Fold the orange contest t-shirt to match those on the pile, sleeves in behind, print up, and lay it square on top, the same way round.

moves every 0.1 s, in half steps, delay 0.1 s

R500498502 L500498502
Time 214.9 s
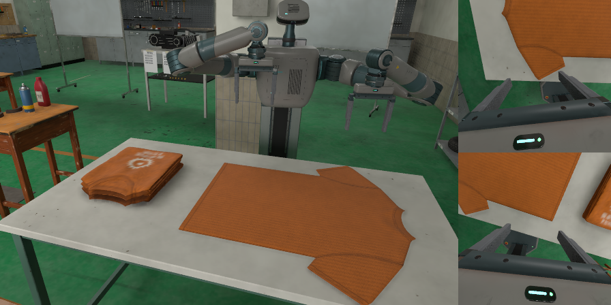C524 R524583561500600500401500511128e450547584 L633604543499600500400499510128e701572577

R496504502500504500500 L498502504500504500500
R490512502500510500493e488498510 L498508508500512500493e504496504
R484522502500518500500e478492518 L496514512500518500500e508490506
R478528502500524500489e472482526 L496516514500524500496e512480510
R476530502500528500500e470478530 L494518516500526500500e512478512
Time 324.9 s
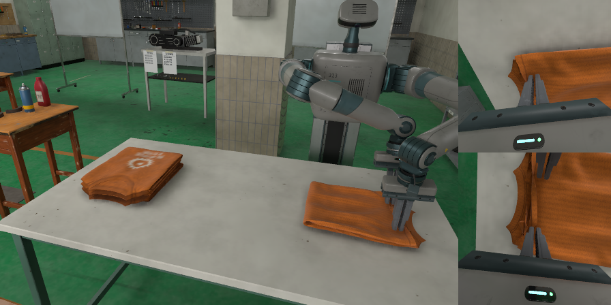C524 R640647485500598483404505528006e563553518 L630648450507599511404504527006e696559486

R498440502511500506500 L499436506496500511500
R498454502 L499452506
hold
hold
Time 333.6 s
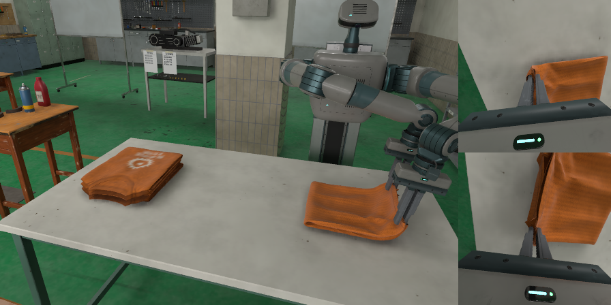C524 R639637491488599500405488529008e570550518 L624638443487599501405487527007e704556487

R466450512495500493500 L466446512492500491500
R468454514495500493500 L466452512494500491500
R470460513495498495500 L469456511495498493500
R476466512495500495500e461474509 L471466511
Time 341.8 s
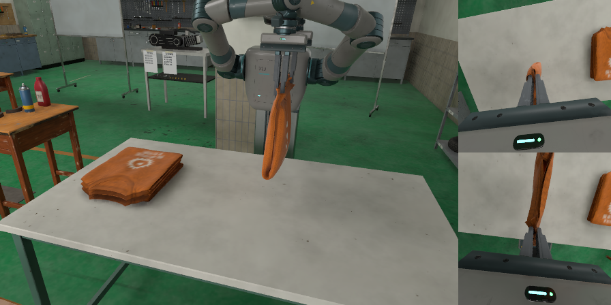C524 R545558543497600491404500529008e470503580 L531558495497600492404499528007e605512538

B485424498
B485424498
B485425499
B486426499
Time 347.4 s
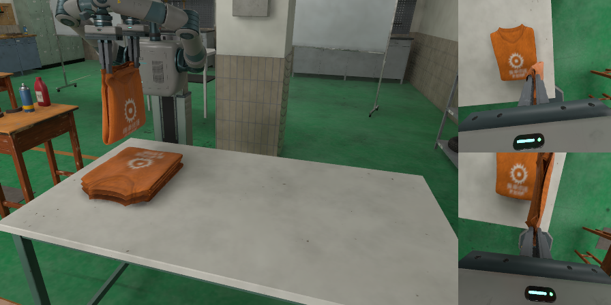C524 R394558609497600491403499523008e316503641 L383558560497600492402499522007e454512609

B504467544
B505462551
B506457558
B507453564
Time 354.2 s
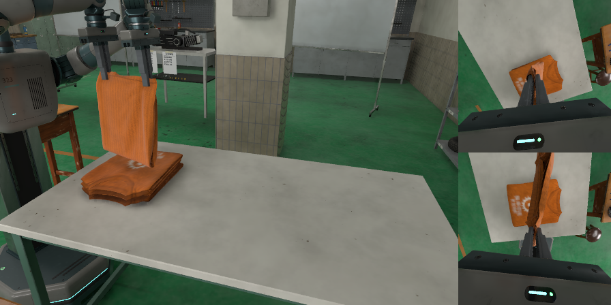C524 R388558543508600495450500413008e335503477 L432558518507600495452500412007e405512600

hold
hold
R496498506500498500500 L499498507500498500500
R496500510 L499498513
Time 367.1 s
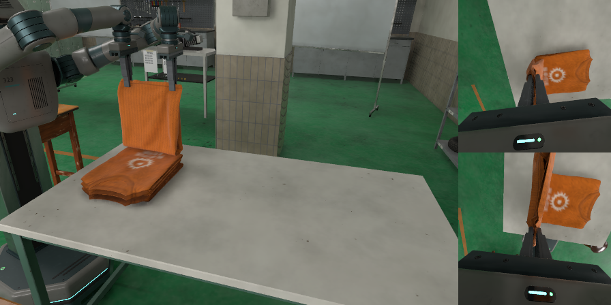C524 R395573576502600504473504404008e351515501 L443574563500600503474503404007e412522637

R478532448508498499500 L480530448507498497500
R479532444510498498500 L479530444509498496500
R479532439510500498500 L477532440509500496500
R480532437510500498500e483528412 L478532438510500498500
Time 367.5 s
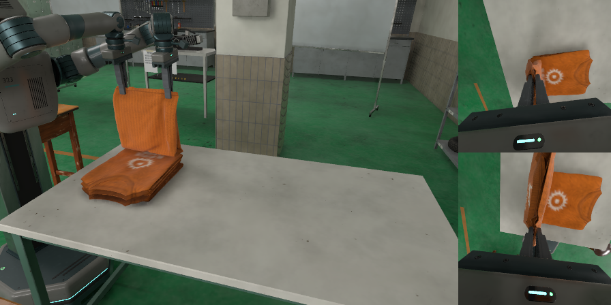C524 R392578568503600509473509404008e350518491 L441579555502600508475508404007e412522630

R480532437510500498500 L479532439510500498500
R480534441510498498500 L481534443510500498500
R479536446510498498500 L480536448509500496500
R481538449510498498500 L481536449509500496500e498510429
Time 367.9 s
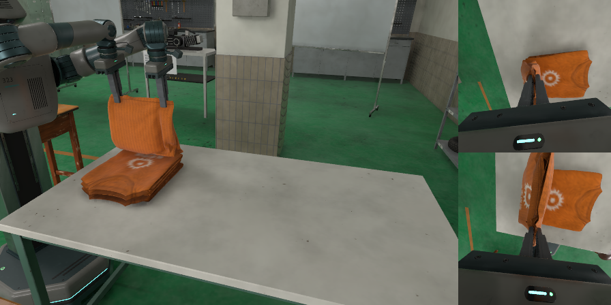C524 R389585557505599515473516405008e346524473 L437585544503599514474515404007e413524616

R482538451510500498500 L481536449509500496500e497510430
R480538452510500498500 L482538451509500496500e495512431
R483538453510500498500 L483538453509500496500
R484540457508500499500 L484538457507500497500
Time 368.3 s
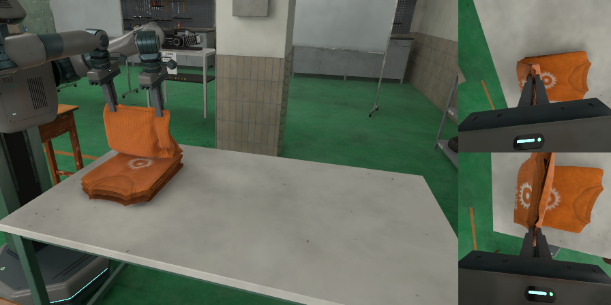C524 R387592549506598521473521406008e342531462 L435592536505598520474520405007e412525605

R486538460508498499500 L484536461507500497500
R485536463508498499500 L485536465507498497500
R485534465508498499500 L485536469507500497500
R487532469508500499500 L488534470506500498500
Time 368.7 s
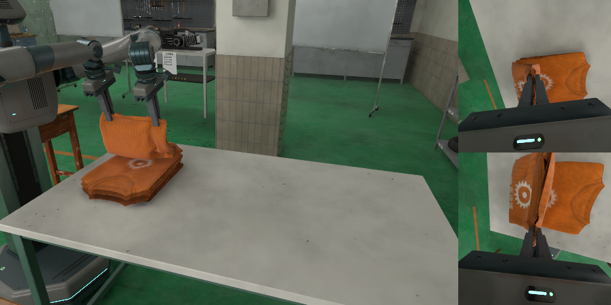C524 R385598542507597525474526407008e338537453 L433599530506597524475525406007e412529596

R489530470506500498500 L488532472506500498500
R489528474506500498500 L492530475506500498500
R488526477506500498500 L493526477506500498500
R490524480e482524473 L493524479506500498500
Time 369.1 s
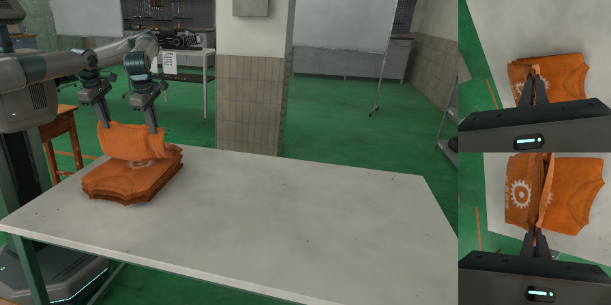C524 R383603537508596528474529408008e334543447 L431604525507596527475528407006e411532590

R491522484504500500500e484520476 L492520482
R494514490 L494514490504500498500
hold
L498500501
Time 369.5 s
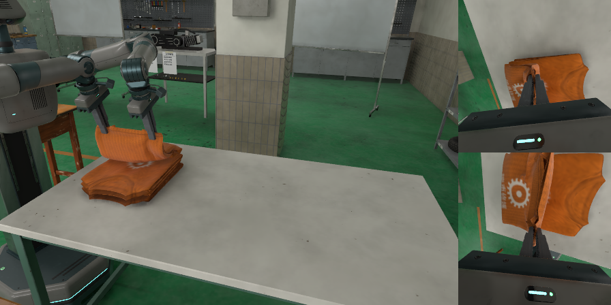C524 R382606535508595530474531409008e332545444 L431607522508595530475531408006e410534586

hold
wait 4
R500498504 L499498503
hold
hold
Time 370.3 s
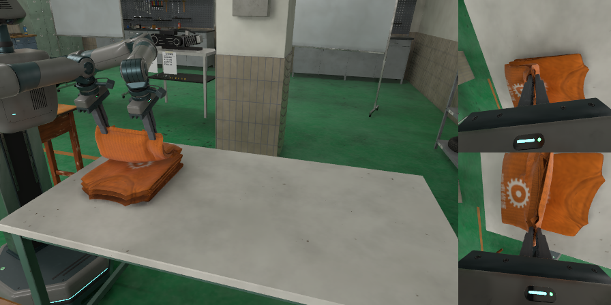C524 R382606535508595530474531409008e332544444 L431607523508595530475531408006e410534586

L499498503
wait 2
R496504495502498499500 L497502497
R494510490504498498500 L494508492502498499500
R491514484 L492514482504498498500
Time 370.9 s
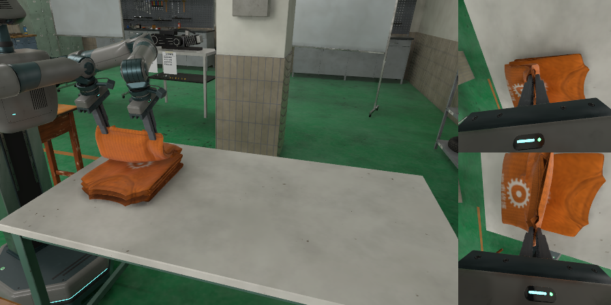C524 R382607535508595531474532409008e332545443 L431608522508595530475531408006e410534585

R492518480506500498500 L490516476506500498500
R491520478506500498500 L489520474506500498500
R489522474506500498500 L490522476506500498500
R488524472506500498500 L491526473506500498500e483522449
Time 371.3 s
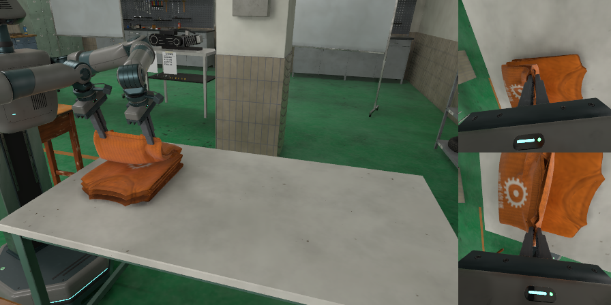C524 R381611531509594533474535410008e328549439 L429611518508594533476534409006e408537579

R488526472506500500500 L490526472506500498500e480522448
R488530470508500499500 L488530470507500497500e477526445
R488530470508498499500 L488530472507500497500e478530446
R488532470507498497500 L490532472507500497500e476534443
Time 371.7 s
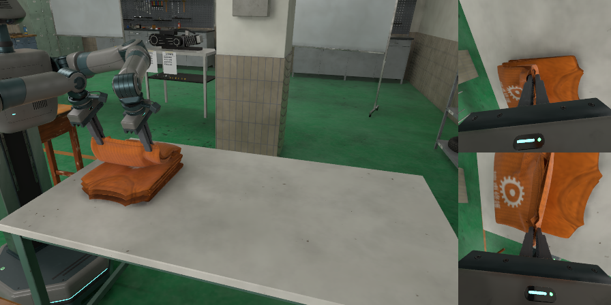C524 R379616526510592537474538411008e323555434 L428616513509593536476537410006e405540571

R488532470507500497500 L492532471507500497500e472534444
R488532472507500497500 L492534471506500498500
R490532472506500500500 L492532471506500498500
R490532472506500500500 L493530473506500498500
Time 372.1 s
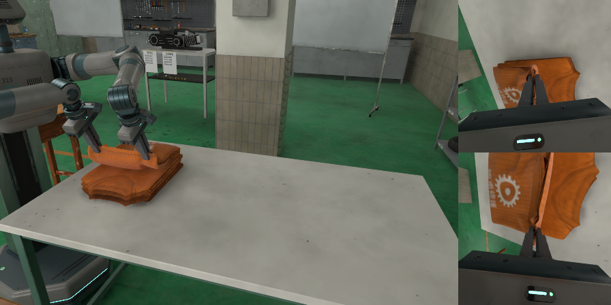C524 R378621521511591541475542413008e317560429 L427622508510591540477541412006e401545562

R492532475506500500500 L492530475506500498500
R491532478506500498500 L493530477506500498500
R492530482 L491530478
R490528482504500498500 L492528482504500498500
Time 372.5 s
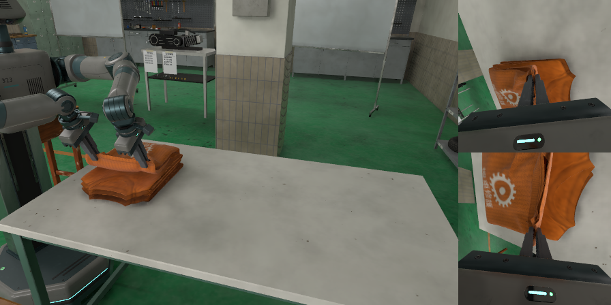C524 R377627516512589543475545414008e312566426 L426627503511590543477544413006e396551555

R492524486 L491524484504502498500
R493522488504500498500 L493522488
R495518489504498498500 L494518490503500497500
L496512495
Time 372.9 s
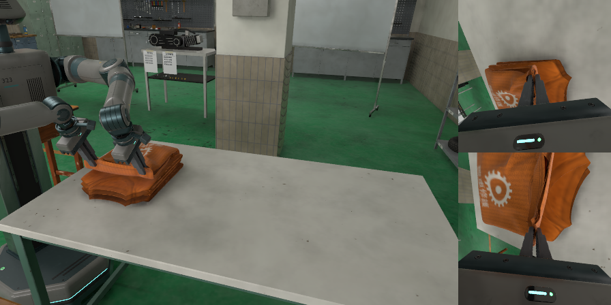C524 R376631513512588545476547415008e308569424 L425632500511589545477546414006e393555550

hold
R499500503 L499500503500500500500
hold
hold
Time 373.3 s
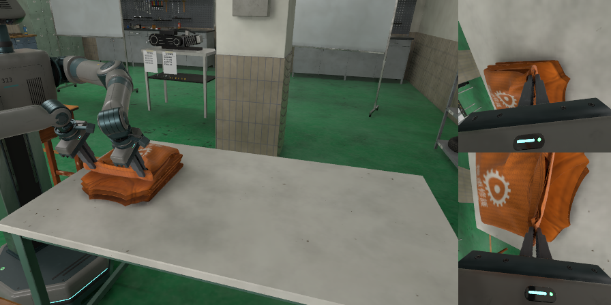C524 R376632513512588546476547415008e308570423 L425632500512588545477547415006e392556549

hold
hold
hold
hold
R500498504 L500498504
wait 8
R498502501 L497500503
R498506501498500501500 L497504503498500501500
R498508501496500502500 L497506503496500500500
